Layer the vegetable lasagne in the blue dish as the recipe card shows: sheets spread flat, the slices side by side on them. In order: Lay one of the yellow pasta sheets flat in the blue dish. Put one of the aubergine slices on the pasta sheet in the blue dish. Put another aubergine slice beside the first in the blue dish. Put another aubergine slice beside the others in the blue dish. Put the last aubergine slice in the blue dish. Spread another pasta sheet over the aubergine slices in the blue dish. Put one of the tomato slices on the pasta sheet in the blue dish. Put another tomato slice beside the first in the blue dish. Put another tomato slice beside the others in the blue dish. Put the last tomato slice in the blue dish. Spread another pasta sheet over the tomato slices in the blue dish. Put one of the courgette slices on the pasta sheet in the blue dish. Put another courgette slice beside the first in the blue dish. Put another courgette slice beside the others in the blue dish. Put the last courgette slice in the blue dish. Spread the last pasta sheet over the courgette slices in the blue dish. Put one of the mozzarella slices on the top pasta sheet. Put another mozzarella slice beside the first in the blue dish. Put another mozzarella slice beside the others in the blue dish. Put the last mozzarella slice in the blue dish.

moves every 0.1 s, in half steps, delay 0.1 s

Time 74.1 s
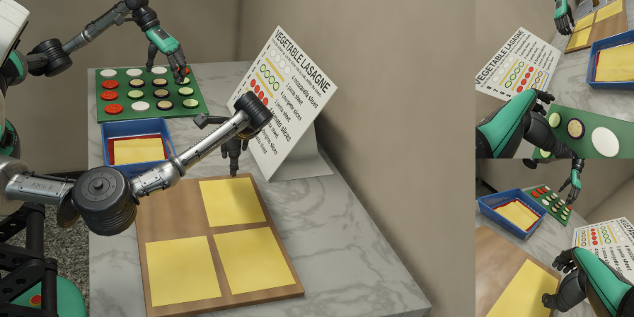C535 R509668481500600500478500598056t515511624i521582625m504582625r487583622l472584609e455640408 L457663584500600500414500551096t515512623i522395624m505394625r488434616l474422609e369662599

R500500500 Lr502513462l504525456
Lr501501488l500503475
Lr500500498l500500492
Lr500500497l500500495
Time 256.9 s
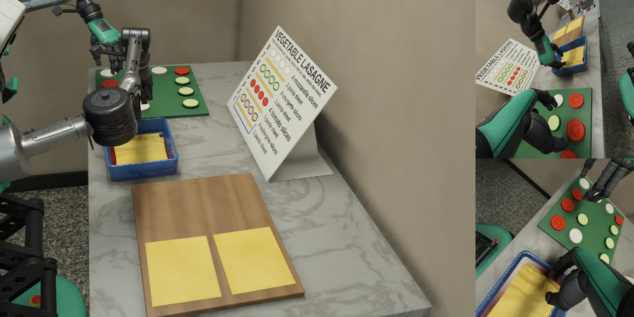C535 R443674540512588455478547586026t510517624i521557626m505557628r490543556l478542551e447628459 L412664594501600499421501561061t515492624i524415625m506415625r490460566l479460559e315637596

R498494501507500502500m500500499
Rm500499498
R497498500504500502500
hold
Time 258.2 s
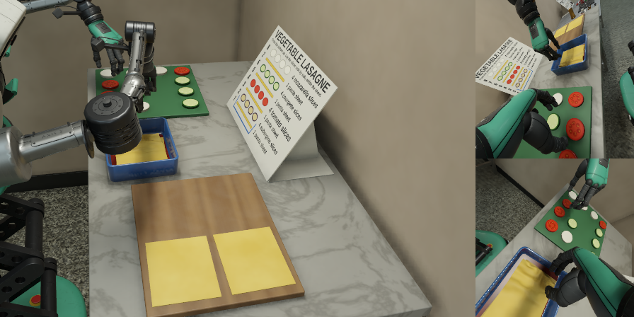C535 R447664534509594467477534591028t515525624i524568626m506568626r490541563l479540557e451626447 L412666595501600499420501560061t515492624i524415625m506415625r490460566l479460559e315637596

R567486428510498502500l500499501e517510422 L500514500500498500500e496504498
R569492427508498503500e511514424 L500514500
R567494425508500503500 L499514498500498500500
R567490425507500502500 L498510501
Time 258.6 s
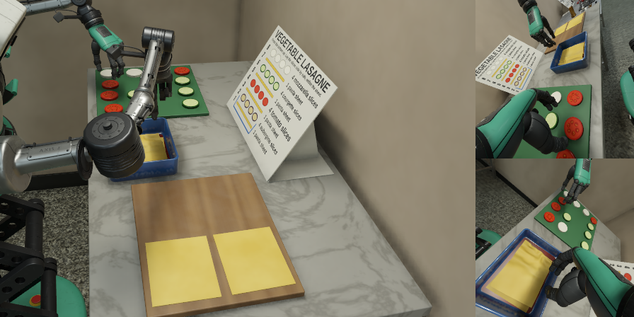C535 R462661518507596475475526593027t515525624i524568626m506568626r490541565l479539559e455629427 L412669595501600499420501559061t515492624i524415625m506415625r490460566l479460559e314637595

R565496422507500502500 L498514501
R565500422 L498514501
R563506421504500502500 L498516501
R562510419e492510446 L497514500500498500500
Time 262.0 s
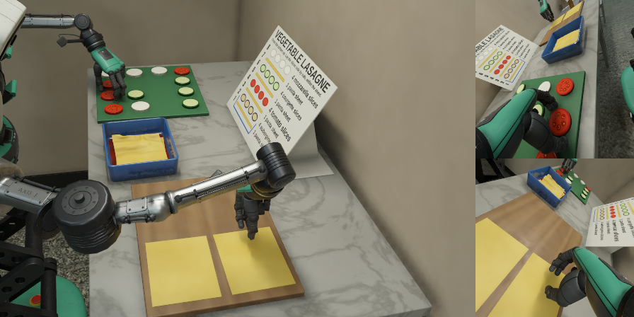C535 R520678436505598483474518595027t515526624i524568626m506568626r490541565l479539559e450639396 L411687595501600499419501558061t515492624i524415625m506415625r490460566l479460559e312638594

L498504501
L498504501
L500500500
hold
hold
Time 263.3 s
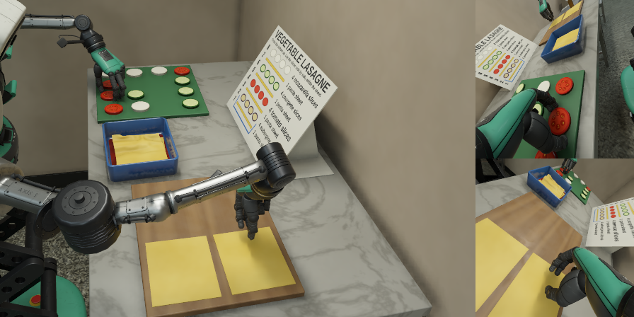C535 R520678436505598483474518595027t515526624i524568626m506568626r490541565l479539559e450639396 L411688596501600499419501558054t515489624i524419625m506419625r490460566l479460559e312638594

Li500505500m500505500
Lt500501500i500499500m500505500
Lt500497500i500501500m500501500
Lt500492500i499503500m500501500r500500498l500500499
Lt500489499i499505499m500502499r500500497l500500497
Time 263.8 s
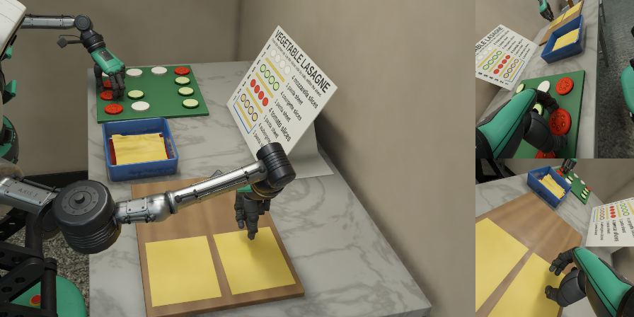C535 R520678436505598483474518595027t515526624i524568626m506568626r490541565l479539559e450639396 L411688596501600499419501558049t515488625i524423625m506423625r490460566l479460559e312638594

Lr500500497
Lt501490499i500505500m500505499r500500497l501500498
Li500505500r500500497l501499498
Li500506500r500500497l500500498
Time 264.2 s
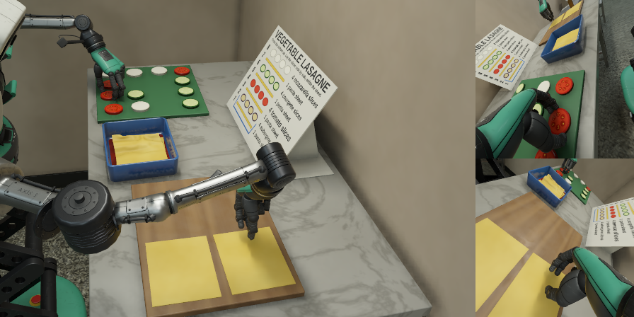C535 R520678436505598483474518595027t515526624i524568626m506568626r490541565l479539559e450639396 L411688596501600499419501558046t515485624i524423625m506424625r490460562l479460556e312638594

L500492500r500500497l500500498
L500480500i500504499r500499497l500500498
L501460502
L500444503r500499498l500499498
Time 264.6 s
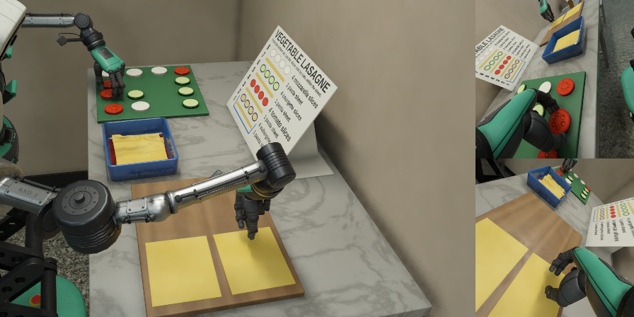C535 R520678436505598483474518595027t515526624i524568626m506568626r490541565l479539559e450639396 L411685596501600499419501558044t515485624i524425625m506425625r490459559l479460553e312638594

L502428496
L505422482
L518436457t501491499i499505500m500504499r499499499l500499499
L533462434
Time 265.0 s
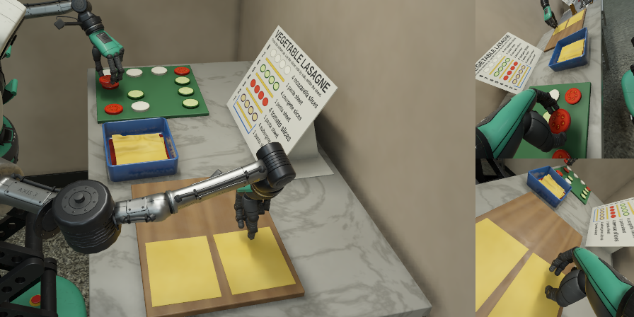C535 R520678436505598483474518595027t515526624i524568626m506568626r490541565l479539559e450639396 L412671594501600499419502558043t515484624i524425625m506425625r490459557l479459552e313637595

L542482418500502500500
L546490412
L550494411500502500500
L553498411500502500500
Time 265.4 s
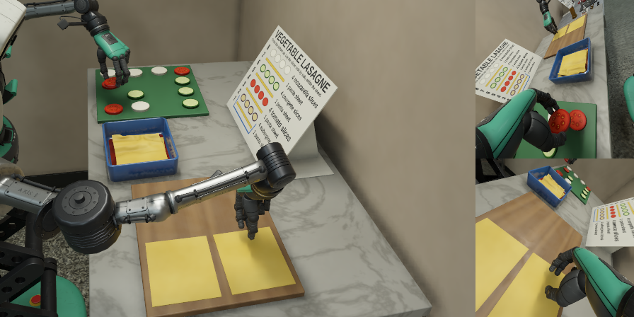C535 R520678436505598483474518595027t515526624i524568626m506568626r490541565l479539559e450639396 L422667575501600500419501559042t515483624i524425626m506426625r490458557l478458551e323637599

L551500413
L550502414500502500500
L550500417500504500500
L548498418
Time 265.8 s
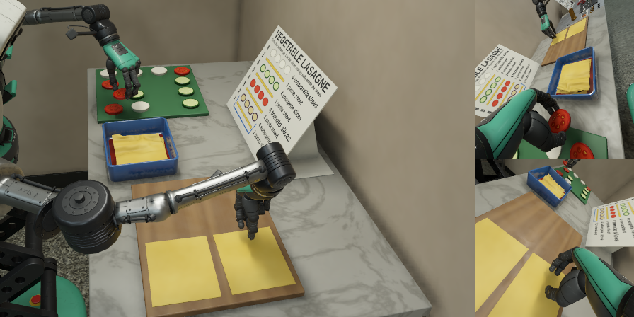C535 R520678436505598483474518595027t515526624i524568626m506568626r490541565l479539559e450639396 L431668560500600500420500560042t515483624i524425626m506426625r490458556l478458551e334638602

L545496415499502498500e580498507
L543496412t500492499i500506499m500505499r500499499e581494501
L543496415500502497500e584494496
L541500416e587498490
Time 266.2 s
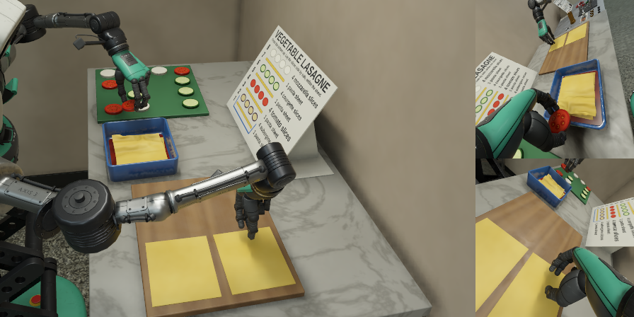C535 R520678436505598483474518595027t515526624i524568626m506568626r490541565l479539559e450639396 L441667543500600500421500562041t515483624i524426625m506427625r490457556l478458551e351638604

L542500418500502500500e590496485
L545498415500502500500
L547498417
L545504418500502497500
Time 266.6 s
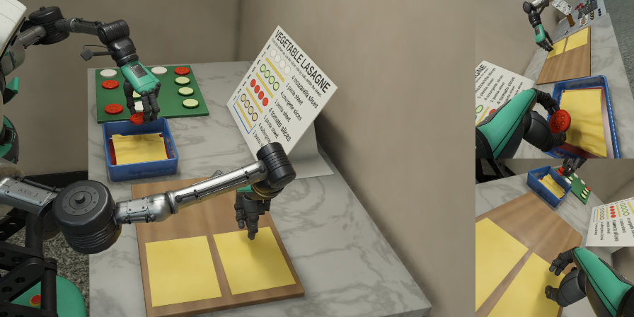C535 R520678436505598483474518595027t515526624i524568626m506568626r490541565l479539559e450639396 L451667524500600500422500563040t515483624i524427625m506427625r490457556l478458551e375637599

L539526432
L529552445499502498500
L519568467500502500500e527520485
L511566485e510520494
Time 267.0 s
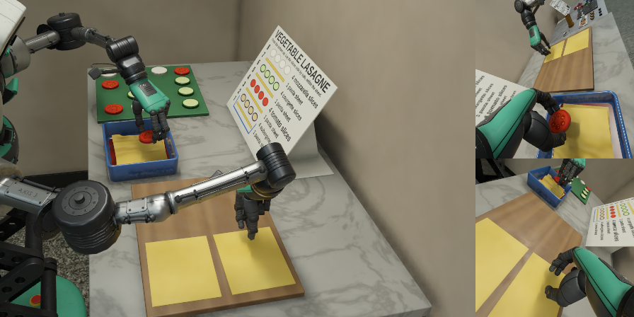C535 R520678436505598483474518595027t515526624i524568626m506568626r490541565l479539559e450639396 L457674513500600500423500564040t515483624i524427625m506427625r490457556l478458551e385638594

L504552499e500516500
L501538502
L501520502
hold
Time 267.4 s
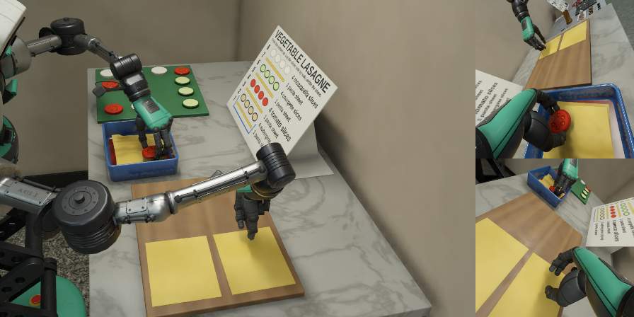C535 R520678436505598483474518595027t515526624i524568626m506568626r490541565l479539559e450639396 L458684512500600500423500564040t515483624i524427625m506427625r490457556l478458551e386642593

hold
Lt501491499
hold
L498500501
L498502501
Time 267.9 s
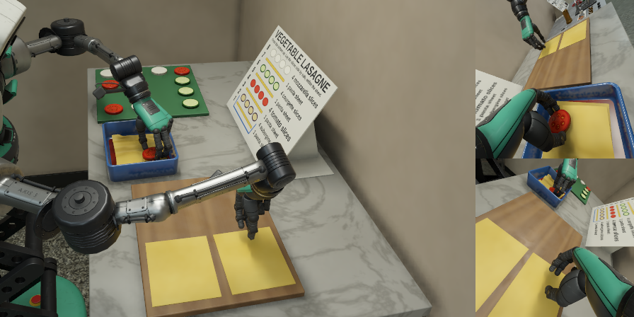C535 R520678436505598483474518595027t515526624i524568626m506568626r490541565l479539559e450639396 L458684512501600500423500564040t515482624i524427625m506427625r490457556l478458551e386642594

L498504501
L500506500
L500506500
L500508500
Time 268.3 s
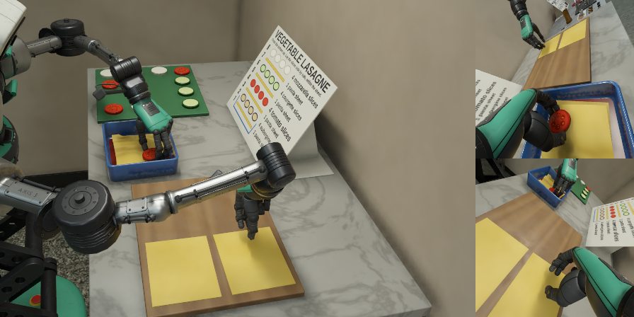C535 R520678436505598483474518595027t515526624i524568626m506568626r490541565l479539559e450639396 L458685512501600500423500564040t515482624i524427625m506427625r490457556l478458551e386643594

L500508500
L500508500
L500506500
L500500500
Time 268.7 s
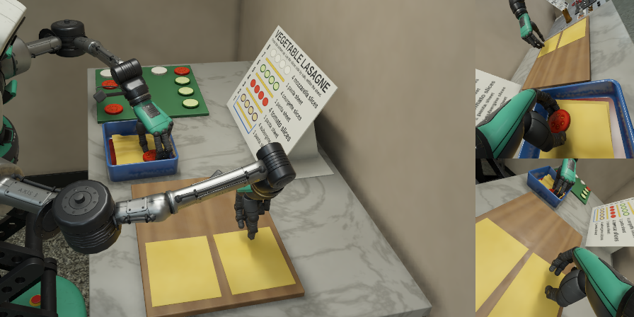C535 R520678436505598483474518595027t515526624i524568626m506568626r490541565l479539559e450639396 L458687512501600500423500564040t515482624i524427625m506428625r490457556l478458551e386643594

hold
hold
hold
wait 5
L497500500i499504500r500500501
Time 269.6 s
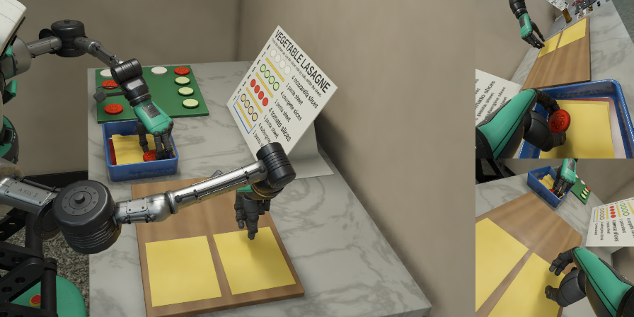C535 R520678436505598483474518595027t515526624i524568626m506568626r490541565l479539559e450639396 L458687512501600500423500564039t515482624i524427625m506428624r490457556l478458551e386643594

L497498500t500498500i499498500m500497501r500500503l501501503
L497498503t500506500i500491500m500490501r500502508l501502507
L498496501t500510500i500489500m500488500r500502505l500502505
L498494501t500510500i500491500m500490500r500501503
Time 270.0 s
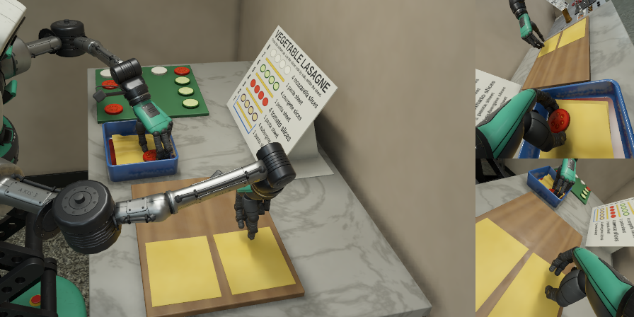C535 R520678436505598483474518595027t515526624i524568626m506568626r490541565l479539559e450639396 L458686512500600500423500564048t515484624i524421625m506422625r490459561l479460556e386643594

L499492498t500505500i500496500m500495500r500500502l500500502
L499494498m500499500
Lr500500502
Lr500500502l500500501
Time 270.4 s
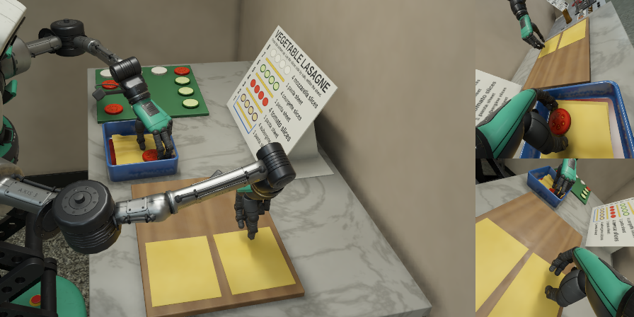C535 R520678436505598483474518595027t515526624i524568626m506568626r490541565l479539559e450639396 L458685512501600500423500564061t515492624i524415626m506415625r490459564l479460558e386643594

hold
Lr500501501
L498494501l500501501
L498482501
L500466500
L499448498
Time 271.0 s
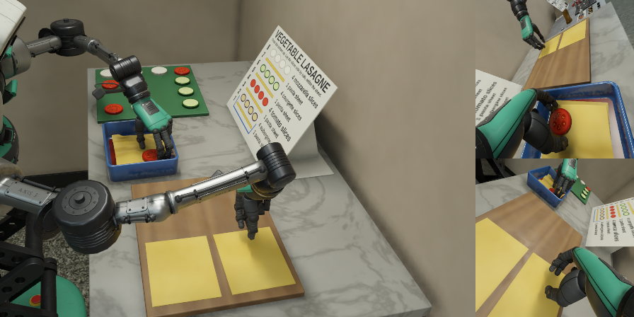C535 R520678436505598483474518595027t515526624i524568626m506568626r490541565l479539559e450639396 L458684512501600500423500564061t515492624i524415626m506415625r490460566l478461560e386643594

L494434508
L483428526
L470442550500498500500
L456470571500496500500e424490535
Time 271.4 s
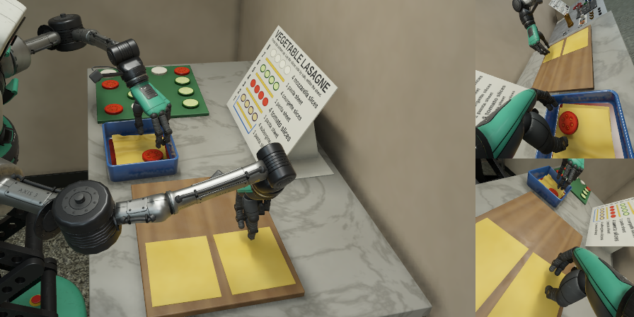C535 R520678436505598483474518595027t515526624i524568626m506568626r490541565l479539559e450639396 L456670515501600500423501564061t515492624i524415626m506415625r490460566l478461560e382638596

L449494582e408498538
L448506583498496501500e401504533
L448508583e402508525
L450502583
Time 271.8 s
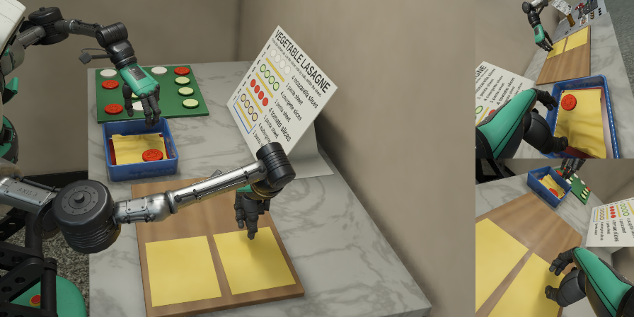C535 R519679436505598483474518595027t515526624i524568626m506568626r490541565l479539559e450640396 L447669529501600500422501562061t515492624i524415626m506415625r490460566l478461560e367638602

L448500583501498502500
L445502583501496502500
L446504584
L448506583501496502500
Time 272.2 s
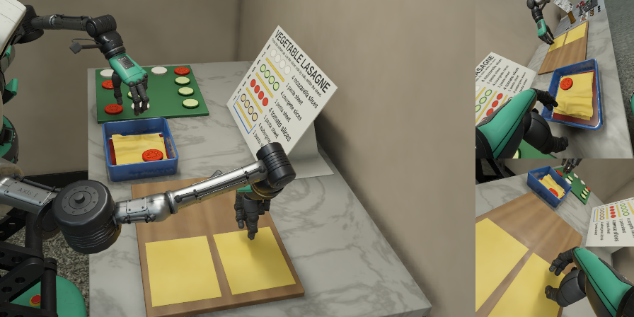C535 R520678436505598483474518595027t515526624i524568626m506568626r490541565l479539559e450639396 L436669546501600500420501560061t515492624i524415626m506415625r490460566l478461560e347638604

L448506583
L446504581498496501500
L449512579
L458528571500498500500
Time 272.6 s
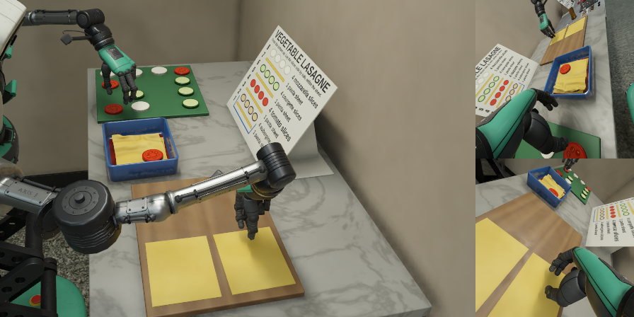C535 R520678436505598483474518595027t515526624i524568626m506568626r490541565l479539559e450639396 L426670563501600500419501559061t515492624i524415626m506415625r490460566l478461560e328638601

L471546555501498502500e459504483
L484558530
L493556514
L498544504
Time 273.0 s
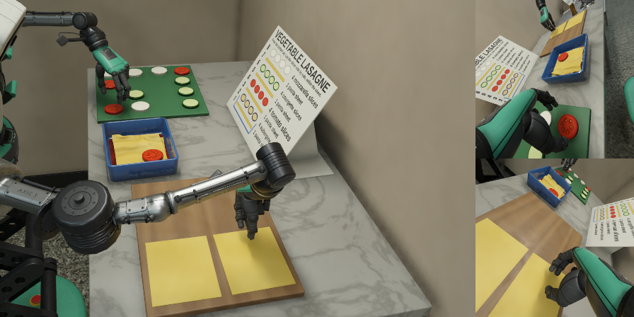C535 R520678436505598483474518595027t515526624i524568626m506568626r490541565l479539559e450640396 L419678574501600499418501557061t515492624i524415626m506415625r490460566l478461560e318638597

L501526502
hold
L500502500
hold
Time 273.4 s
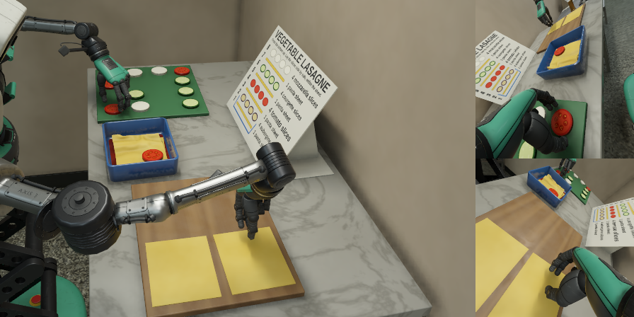C535 R520678436505598483474518595027t515526624i524568626m506568626r490541565l479539559e450639396 L419685574500600500418501557061t515492624i524415626m506415625r490460566l478461560e318637597

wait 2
L500504500
L500508500
L500512500
L502510499
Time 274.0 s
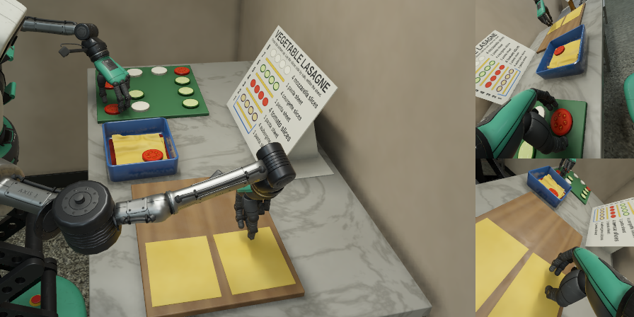C535 R520678436505598483474518595027t515526624i524568626m506568626r490541565l479539559e450639396 L419686575501600500418501557061t515492624i524415626m506415625r490460566l478461560e317637597

L500508500
L500508500
L498506501
L497504500
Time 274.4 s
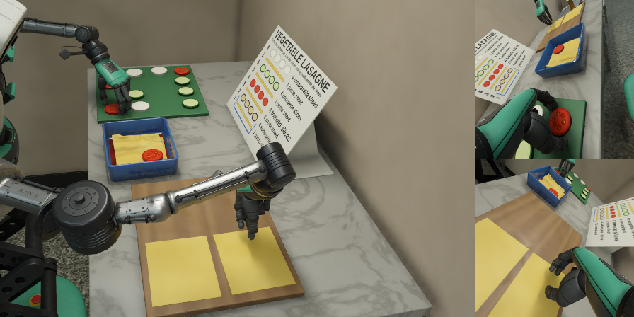C535 R520678436505598483474518595027t515526624i524568626m506568626r490541565l479539559e450639396 L419688575501600500418501557061t515492624i524415626m506415625r490460566l478461560e318637597

L500500500
L500500500
Lt501500500
hold
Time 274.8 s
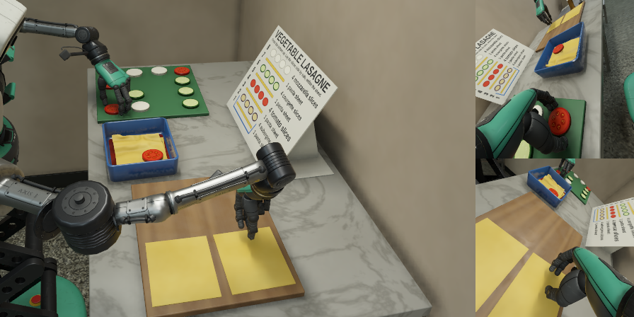C535 R520678436505598483474518595027t515526624i524568626m506568626r490541565l479539559e450639396 L419688575500600500418501557061t515491624i524415626m506415625r490460566l478461560e318637597

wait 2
Lt500497500i500502500m500503500
Lt500495500i500505500m500505500
Lm500505500
Lt500495500i500505500m500505500
Lt500495500i500505500m500505500
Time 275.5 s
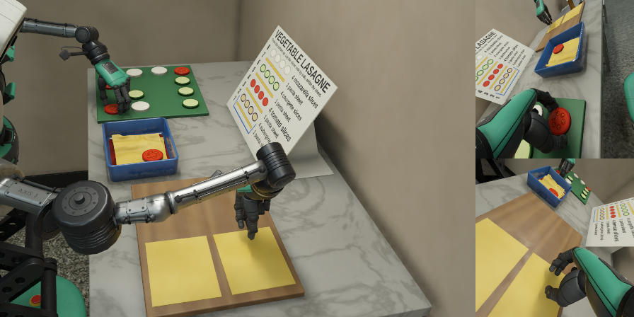C535 R520678436505598483474518595027t515526624i524568626m506568626r490541565l479539559e450639396 L419688575500600500418500557052t515488624i524420626m506420625r490460566l478461560e318637597

Li500505500m500505500
L499500498t500501500i499500500m500505500
Lt500496500i500501500m500501500
L500494500t501494500i500502500r500500498l501499498
L500484500t501492499i500503499m500501499r500500497
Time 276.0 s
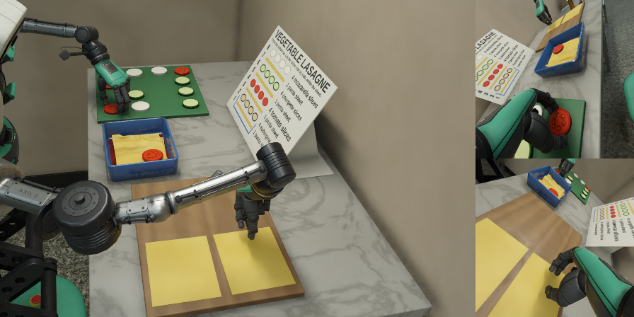C535 R520678436505598483474518595027t515526624i524568626m506568626r490541565l479539559e450639396 L419688574500600500418501557049t515487625i524422626m506423626r490460566l479461559e317637597

L502468499i500504499r500500497l501500497
L500452500m500503499r500500497l500500498
L502434496t500495500l500500498
L502420490
